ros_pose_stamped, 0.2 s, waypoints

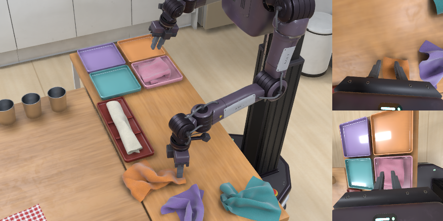R 299 -307 122, 26 -21 -94, -97 -2 -26, 18. L 465 270 14, 1 1 -100, 30 95 1, 38. Base. Camera 1023 1300 1339, -33 -67 -67, -91 42 3
right_pose: {position: {x: 0.2985, y: -0.3068, z: 0.1216}, orientation: {x: -0.694, y: 0.700, z: -0.165, w: 0.019}}
right_gripper: {position: 0.0184}
left_pose: {position: {x: 0.4654, y: 0.2697, z: 0.0136}, orientation: {x: 0.153, y: 0.988, z: 0.003, w: 0.002}}
left_gripper: {position: 0.0379}
base: {forward: 0.0000, left: 0.0000, turn_left: 0.000}

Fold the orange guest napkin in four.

right_pose: {position: {x: 0.2991, y: -0.3064, z: 0.1215}, orientation: {x: -0.694, y: 0.700, z: -0.165, w: 0.018}}
left_pose: {position: {x: 0.4651, y: 0.2700, z: 0.0111}, orientation: {x: 0.153, y: 0.988, z: -0.001, w: 0.002}}
left_gripper: {position: 0.0328}
base: {forward: -0.0001, left: -0.0001, turn_left: 0.000}
